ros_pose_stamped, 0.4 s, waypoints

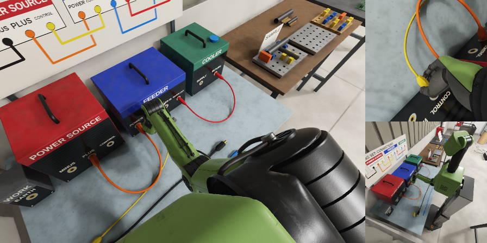R 543 -180 75, 46 -52 -72, -13 76 -64, 18, tips 15 30 124, 24 63 125, 6 63 125, -10 43 56. Base. Head -33 58. Camera 108 -38 800, 44 -29 -85, -55 -84 0
pose: {position: {x: 0.5434, y: -0.1799, z: 0.0746}, orientation: {x: -0.142, y: 0.916, z: -0.316, w: 0.202}}
gripper: {position: 0.0181}
thumb: {thumb_x: 0.0153, thumb_y: 0.0297, thumb_z: 0.1241}
index: {index_x: 0.0236, index_y: 0.0628, index_z: 0.1253}
middle: {middle_x: 0.0063, middle_y: 0.0627, middle_z: 0.1250}
ring: {ring_x: -0.0101, ring_y: 0.0430, ring_z: 0.0558}
base: {forward: 0.0000, left: 0.0000, turn_left: 0.000}
head: {pan: -0.577, tilt: 1.013}

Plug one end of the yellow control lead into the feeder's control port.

pose: {position: {x: 0.5663, y: -0.1766, z: 0.0741}, orientation: {x: -0.144, y: 0.916, z: -0.316, w: 0.202}}
gripper: {position: 0.0030}
thumb: {thumb_x: 0.0183, thumb_y: 0.0566, thumb_z: 0.1141}
index: {index_x: 0.0216, index_y: 0.0498, index_z: 0.1203}
middle: {middle_x: 0.0053, middle_y: 0.0497, middle_z: 0.1190}
ring: {ring_x: -0.0101, ring_y: 0.0427, ring_z: 0.0562}
